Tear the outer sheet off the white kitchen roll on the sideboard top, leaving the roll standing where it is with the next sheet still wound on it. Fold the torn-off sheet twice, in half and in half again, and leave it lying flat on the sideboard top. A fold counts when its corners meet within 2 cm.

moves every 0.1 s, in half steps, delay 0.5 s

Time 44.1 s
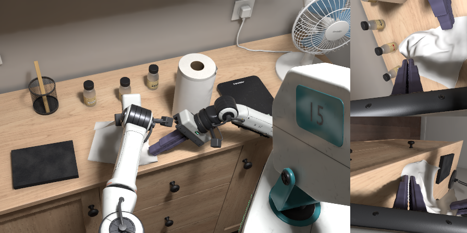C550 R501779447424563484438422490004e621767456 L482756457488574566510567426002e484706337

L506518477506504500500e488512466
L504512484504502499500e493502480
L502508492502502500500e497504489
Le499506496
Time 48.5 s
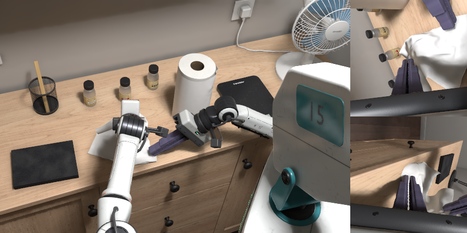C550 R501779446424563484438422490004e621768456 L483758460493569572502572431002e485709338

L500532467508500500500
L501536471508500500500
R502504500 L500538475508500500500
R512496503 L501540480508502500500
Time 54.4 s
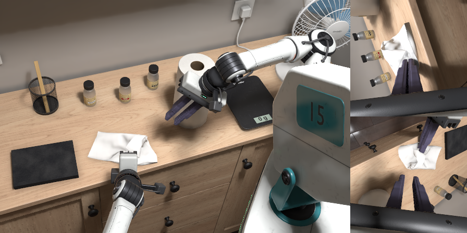C550 R512747453453588507413453513020e611698484 L483779441494556582502583444002e477727313

R416542506498500477500
R433536504498498483500
R456526503499500489500
R479512503
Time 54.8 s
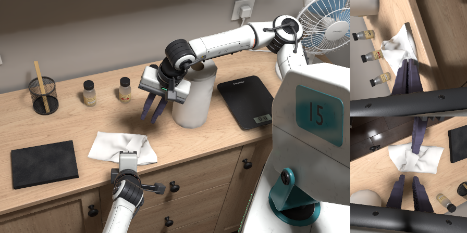C550 R492751455480598502403479514007e576685479 L483779441494556582502583444002e477727313

R493504502502500500503
R500500502502500500503
R500500502500500500503
R500500502500500502503
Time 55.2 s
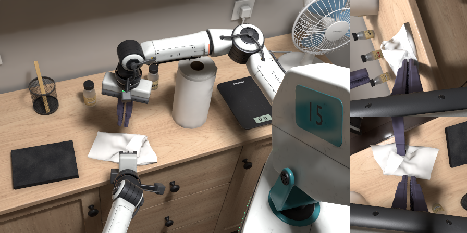C550 R477758456495600499401495514007e554688469 L483779441494556582502583444002e477727313

R502500500500500502503
R500500500500500500496
R500500500
hold
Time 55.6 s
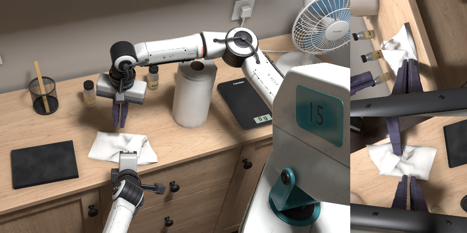C550 R476759456495600500401495514007e553688468 L483779441494556582502583444002e477727313

hold
hold
R499516498
R499534496e498508501
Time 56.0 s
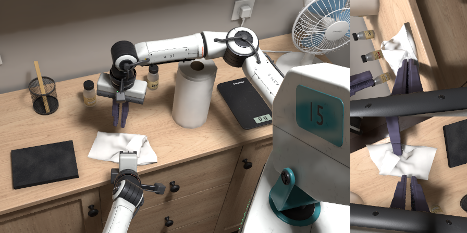C550 R476759456495600500401495514007e554688469 L483779441494556582502583444002e477727313

R501550494e496510501
R500556492
R500552492
R501540494
R501520496
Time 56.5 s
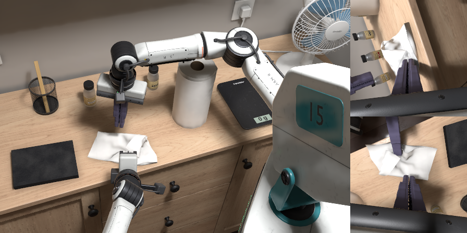C550 R476760456495600500401495514003e553689469 L483779441494556582502583444002e477727313

hold
R500500500
hold
hold
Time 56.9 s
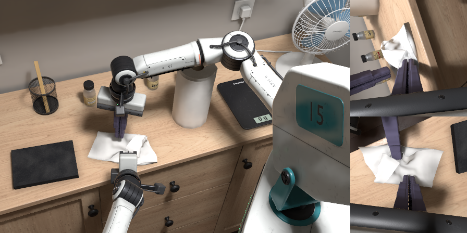C550 R476772454495600500401495514003e552693469 L483779441494556582502583444002e477727313

R504508501 L500502500
R509514498
R516518496 L500502500
R522514495
R528510495
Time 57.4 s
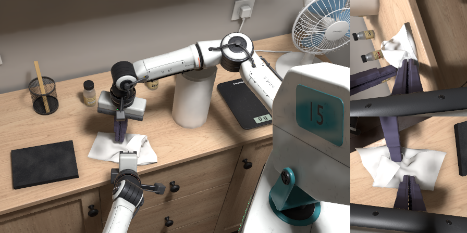C550 R476774454495600500401495514003e552694469 L483779441494556582502583444002e477727313

R531504493
R533502494
R533502494
R533502494
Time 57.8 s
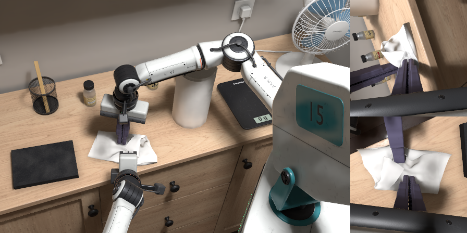C550 R479777453495600500401495514003e553694470 L483780441494556582502583444002e477727313

R533502492
R533502492
R533500494
R526500494
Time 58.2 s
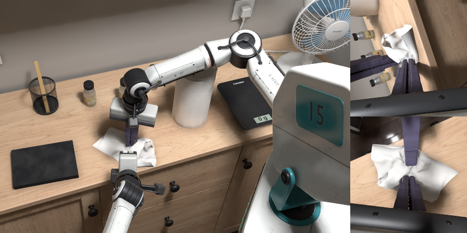C550 R486778452495600500401495514003e560694474 L483780441494556583502583444002e477727313

R520502495
R511502497
R504500499
hold
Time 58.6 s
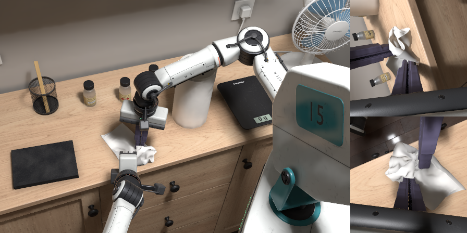C550 R494778450494600500401495514003e565693477 L483780441494556583502583444002e477727313

hold
hold
hold
R489500501
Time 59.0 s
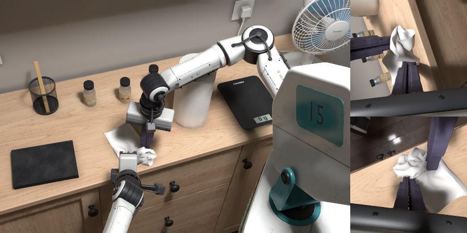C550 R496779449495600500401495514003e567693478 L483780441494556582502583444002e477727313

R478500505
R469500507
R465498508e475494485
R463498509
R463498509
R463502509
R461500509
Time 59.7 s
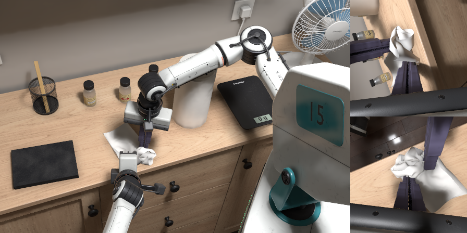C550 R493778450495600499401495514003e564694477 L483780441494556582502583444002e477727313

R463498509
R466494510
R475480508
R484462504
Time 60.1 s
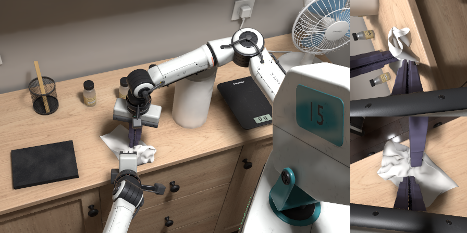C550 R485778452495600499401495514003e558694473 L483780441494556582502583444002e477727313

R495446505
R500440502
R502446500
R502458500
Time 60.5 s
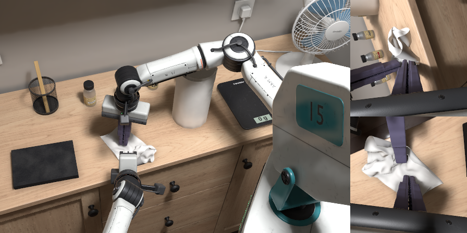C550 R478777454495600499401496514003e553695470 L483780441494556582502583444002e477727313

R501478502
hold
R500500500
hold
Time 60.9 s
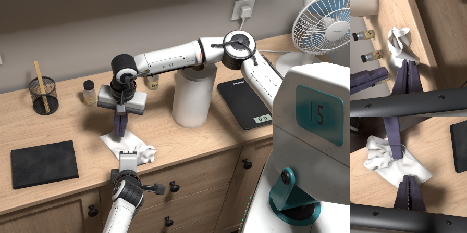C550 R477766455495600500401495514003e553690469 L483780441494556583502583444002e477727313

R500500498500498500507
R508498494499488504500
R518496488498478510513
R530492481494464515500
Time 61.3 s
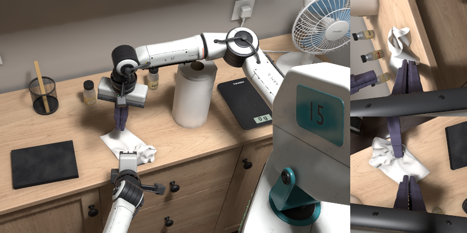C550 R477761455495600500401495514003e554689469 L483780441494556582502583444002e477727313

R538490472494454517506e565500537
R542490472493450519500e567504536
R543492470493448519500
R539496469491450518500
R536502464492452516500
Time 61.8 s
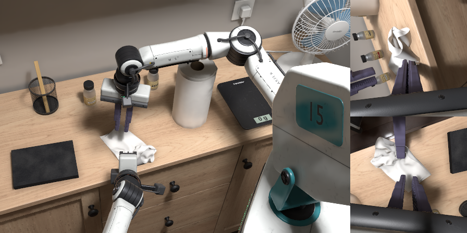C550 R480761453490599497400490502016e561689474 L483780441494556583502583444002e477727313

R529516460494452517500
R521526458494456515503
R513526464495466511500
R509520473496476509500
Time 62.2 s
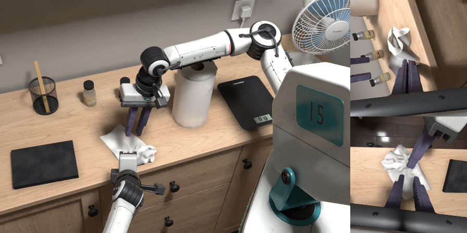C550 R489759446478597487409475466022e575692481 L483780441494556583502583444002e477727313

R505512487497488503500
hold
hold
R500500500500500500500
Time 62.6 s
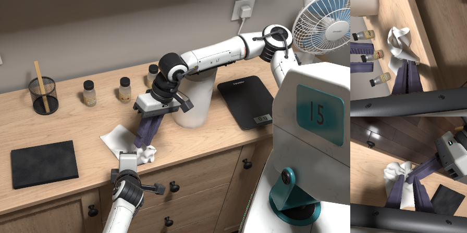C550 R494762439474593476427464441022e581696483 L483780441494556582502583444002e477727313

hold
hold
hold
R496508499500500500497
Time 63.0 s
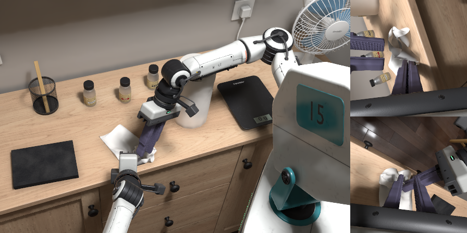C550 R495764435473592471436460434025e582699484 L483780441494556582502583444002e477727313

R492516498
R491522496
R491524496
R491524494e488500497
R493524494
R493520494
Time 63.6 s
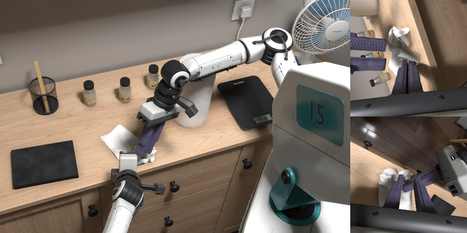C550 R494766435473592471436460434025e582699484 L483780441494556582502583444002e477727313

R493520494
R495512497
R496508499
R496504499500500500478
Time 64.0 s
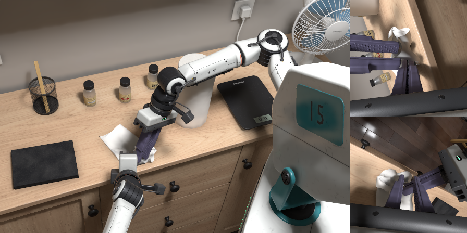C550 R493771433473592471436460434022e579700483 L483780441494556583502583444002e477727312

hold
hold
hold
hold
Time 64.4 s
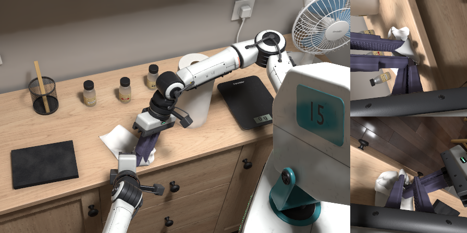C550 R492774433473592471436460434022e578700483 L483780441494556583502583444002e477727312

hold
hold
hold
hold
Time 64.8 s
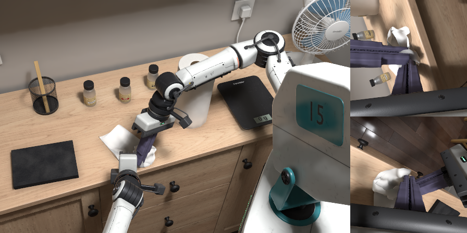C550 R492774432473592471436460434002e577701483 L483780441494556582502583444002e477727313

hold
L500498500500500500514
L500494500
hold
L498496500
L500492492
L501488482
L501474473
R500498500 L503466464502502500506
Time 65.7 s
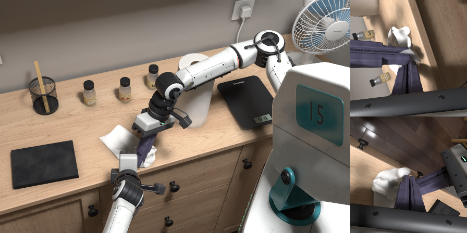C550 R492774432473592471436460434002e577701483 L483779441494556582502583444002e477727313

R501490502 L499464454508506500500
R503478503 L497466448513510497505
R507464504 L496468443515514498500
R509454506 L496468443517518498504
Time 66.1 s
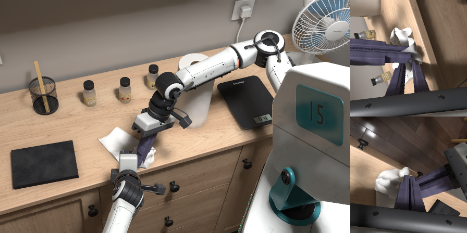C550 R492774432473592471436460434002e577701483 L483776439494556582502583444016e476725309

R508454508 L496472450516516496500
R507460506 L494476457513512497500
R507460506 L492478459513512497505e507374506
R507454506500502500500 L490472450515514498500e514390503
